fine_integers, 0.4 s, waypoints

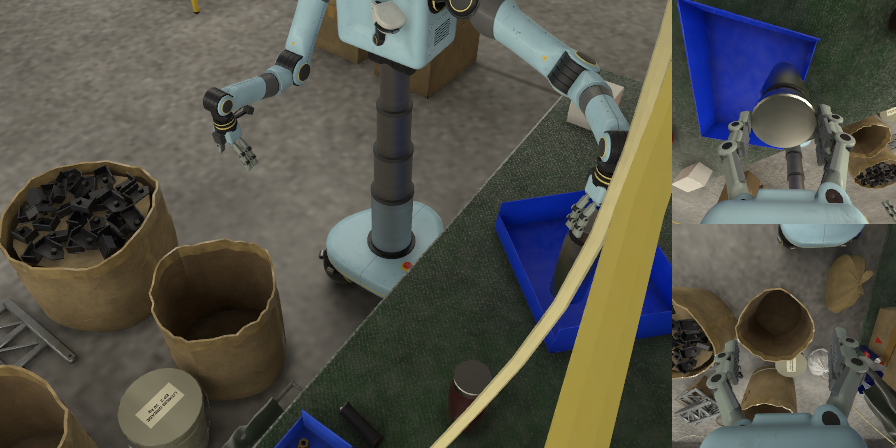R 499 -241 949, -10 0 -99, 0 100 0, 104. L 329 770 1145, 0 -1 -100, 85 -53 0, 78. Camera 1435 962 2251, -51 -45 -74, -62 79 -5
49884,-24065,94936,-2,-30416,-34,10400,32949,76991,114515,27443,15182,-65,7842

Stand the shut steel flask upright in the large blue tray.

49885,-24139,94913,0,-30427,-26,10400,31144,78423,108840,27421,15335,-133,6878
